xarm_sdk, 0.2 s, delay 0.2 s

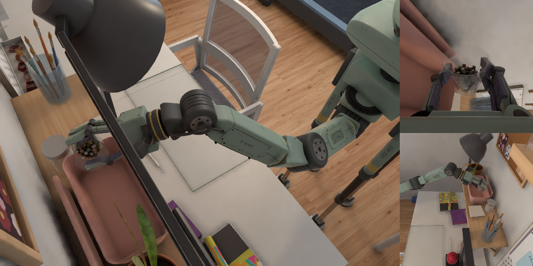R 1036 -153 499, 90 -33 -28, 7 -52 85, 60. Camera 1037 247 1086, -32 -44 -84, -84 54 3
arm.set_servo_cartesian([1035.7, -153.3, 499.2, 108.1, -26.1, 61.4])
arm.set_gripper_position(425)

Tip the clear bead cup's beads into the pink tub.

arm.set_servo_cartesian([1037.9, -149.1, 500.9, 106.6, -11.4, 66.2])
arm.set_gripper_position(343)
